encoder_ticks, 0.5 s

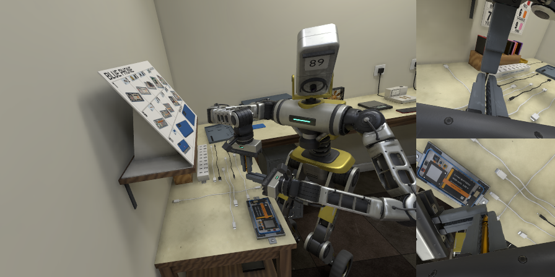R joints 100 19 -81 91 -80 102 60, 430 -38 170, -1 0 -100, 23 -97 0, 9. L joints 37 38 -49 113 109 -26 -53, 428 -30 138, 23 -97 0, -97 -23 0, 4. Torso joints 329. Base. Camera 899 425 612, -51 -75 -41, -77 62 -17
3189,2267,1121,3081,1142,3207,2735,9,2466,2482,1486,3339,3289,1752,1447,4,329,0,0,2048

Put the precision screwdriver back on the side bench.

3189,2267,1121,3082,1142,3208,2731,24,2466,2482,1486,3339,3289,1752,1447,0,329,0,0,2048
